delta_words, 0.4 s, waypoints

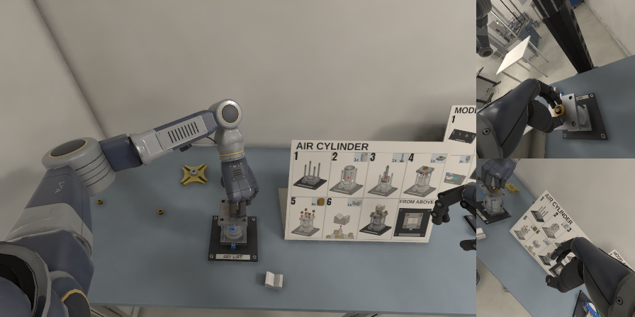R 377 378 199, 0 100 0, -26 0 97, 34, tips 15 22 125, 23 71 125, 6 71 125, -10 41 66, -21 39 60. L -12 516 333, -1 100 -1, -32 0 95, 20, tips 15 -26 124, 24 -61 125, 6 -60 125, -11 -43 56, -22 -42 51. Base. Head 15 45. Camera 668, 0 71 70, 100 0 0

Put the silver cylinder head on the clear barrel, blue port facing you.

R right 0 close 1t500500500i500500500r500500499l500500500 L down 13 close 15t501480494i498508498m499512494r500500500l501500500 B500500500 E500499
